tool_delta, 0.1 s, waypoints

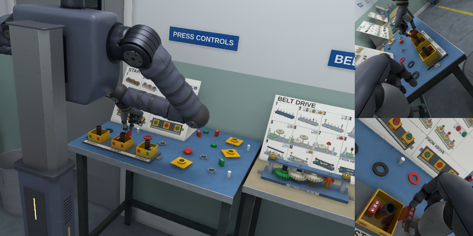R -159 603 1312, 0 100 0, 42 0 91, 10, tips 15 29 124, 16 63 125, 7 45 63, -10 43 56, -22 42 51. L -525 530 1529, 22 97 -13, -83 26 49, 19, tips 15 -23 125, 15 -70 125, 6 -43 74, -10 -41 66, -22 -39 59. Camera 700, 3 38 93, 100 -8 0

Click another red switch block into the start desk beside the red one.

R506499519500500500490t503526490i505474489m500500500r500499501l501499501 L500500500500500500501t500500500i500501500m500500499r500500499l500500499
